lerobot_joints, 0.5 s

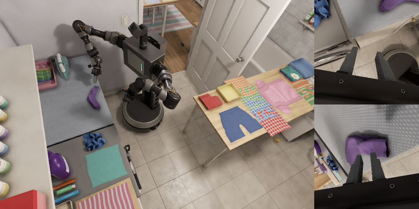R joints 118 49 -147 144 -14 -44 28, 452 -217 915, 59 37 -72, -61 -38 -70, 17. L joints 117 53 -88 134 -71 8 122, 466 222 1070, 36 -36 -86, -80 -59 -9, 38. Torso joints 678. Base. Camera 924 897 2238, -45 -34 -83, -70 71 9
{"right_j1.pos": 117.6, "right_j2.pos": 48.8, "right_j3.pos": -146.7, "right_j4.pos": 143.9, "right_j5.pos": -13.9, "right_j6.pos": -44.1, "right_j7.pos": 27.8, "right_grip.pos": 16, "left_j1.pos": 116.7, "left_j2.pos": 52.9, "left_j3.pos": -88.3, "left_j4.pos": 133.6, "left_j5.pos": -71.3, "left_j6.pos": 8.4, "left_j7.pos": 122.5, "left_grip.pos": 35, "t1.pos": 678.1, "forward.pos": 0.0, "left.pos": 0.0, "turn_left.pos": 0.0}

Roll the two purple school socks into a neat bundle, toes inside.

{"right_j1.pos": 121.0, "right_j2.pos": 44.1, "right_j3.pos": -144.4, "right_j4.pos": 142.3, "right_j5.pos": -21.1, "right_j6.pos": -38.0, "right_j7.pos": 34.8, "right_grip.pos": 23, "left_j1.pos": 116.5, "left_j2.pos": 53.1, "left_j3.pos": -88.4, "left_j4.pos": 133.6, "left_j5.pos": -71.2, "left_j6.pos": 8.3, "left_j7.pos": 122.3, "left_grip.pos": 35, "t1.pos": 678.4, "forward.pos": 0.0, "left.pos": 0.0, "turn_left.pos": 0.0}
